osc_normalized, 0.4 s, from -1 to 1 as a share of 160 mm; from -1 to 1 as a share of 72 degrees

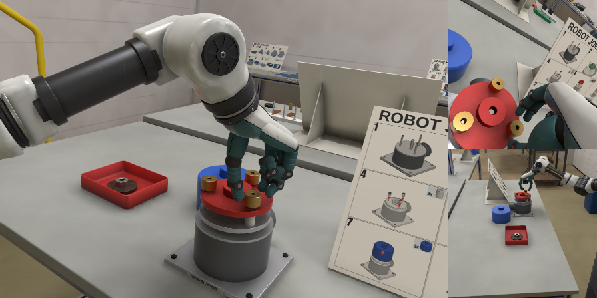R 498 -666 161, 0 0 -100, 94 -34 0, 35, tips 15 22 124, 23 72 125, 6 71 125, -10 40 66, -21 39 59. Base. Camera 80 -902 387, 77 54 -33, 60 -80 8

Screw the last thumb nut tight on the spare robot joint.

[0.004, 0.005, -0.051, 0.000, 0.000, 0.000, 0.28, 0.000, 0.000, 0.000, 0.000, 0.000, 0.000, 0.000, 0.000, 0.000, 0.000, 0.000, 0.000, 0.000, 0.000, 0.000, 0.000, 0.000, 0.000]
